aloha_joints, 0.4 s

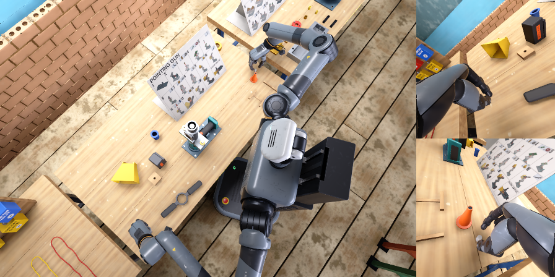R joints 81 135 -126 93 155 -56 -88, 201 -604 39, -11 14 -98, 89 45 -3, 13, tips 17 25 123, 25 67 124, 6 44 75, -13 40 67. L joints -23 82 15 128 74 -52 12, 477 371 124, -1 1 -100, -94 34 1, 0, tips 15 -40 122, 24 -51 124, 6 -44 69, -13 -41 61. Torso joints 554. Base. Camera 229 252 1302, 8 -28 -96, -96 -28 0
[-0.394, 1.436, 0.258, 2.240, 1.288, -0.914, 0.209, 0.00, 0.015, -0.040, 0.122, 0.024, -0.051, 0.124, 0.006, -0.044, 0.069, -0.013, -0.041, 0.061, 1.419, 2.350, -2.207, 1.629, 2.712, -0.981, -1.531, 0.14, 0.017, 0.025, 0.123, 0.025, 0.067, 0.124, 0.006, 0.044, 0.075, -0.013, 0.040, 0.067, 0.554, 0.000, 0.000, 0.000]

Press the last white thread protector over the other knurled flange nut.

[-0.396, 1.435, 0.260, 2.240, 1.288, -0.914, 0.207, 0.00, 0.016, -0.043, 0.122, 0.024, -0.049, 0.124, 0.006, -0.044, 0.069, -0.013, -0.041, 0.061, 1.480, 2.295, -2.319, 1.582, 2.758, -0.946, -1.591, 0.14, 0.017, 0.025, 0.123, 0.026, 0.067, 0.125, 0.006, 0.044, 0.074, -0.013, 0.040, 0.067, 0.555, 0.000, 0.000, 0.000]
